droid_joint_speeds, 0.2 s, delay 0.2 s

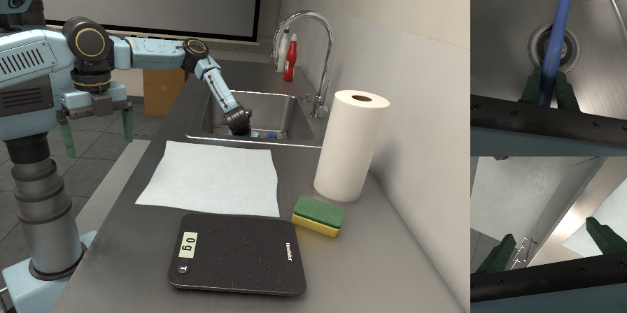R joints 96 1 -77 80 -86 104 -99, 417 65 1016, 0 0 -100, 0 100 0, 110. L joints 82 84 -113 92 54 -76 125, 310 665 763, -12 57 -81, 98 21 1, 24. Torso joints 210. Camera 1020 -154 1332, -61 63 -48, 69 72 8

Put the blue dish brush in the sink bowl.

[0.00, 0.00, 0.00, 0.00, 0.00, 0.00, 0.00, 0.00, 0.00, 0.00, 0.00, 0.00, 0.00, 0.00, 0.00, 0.58, 0.000]
